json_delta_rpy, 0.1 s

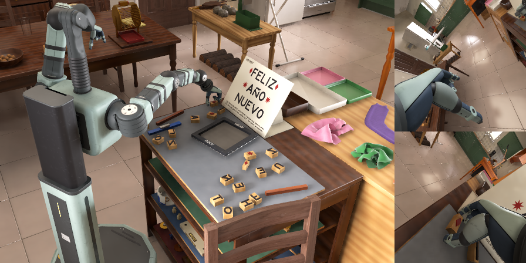R 734 -183 32, 0 0 -100, 91 -40 0, 36, tips 13 6 105, 13 73 106, 5 37 63, -8 34 55. L 467 313 331, 0 0 -100, -100 0 0, 60, tips 13 11 103, 13 -88 104, 5 -37 62, -8 -34 55. Base. Camera -915 -1102 1108, 71 44 -55, 53 -85 0

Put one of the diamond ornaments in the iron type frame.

{"right": {"grip": 0.37, "thumb": {"thumb_x": 0.0, "thumb_y": 3.5, "thumb_z": 0.0}, "index": {"index_x": 0.0, "index_y": -3.6, "index_z": 0.0}}}
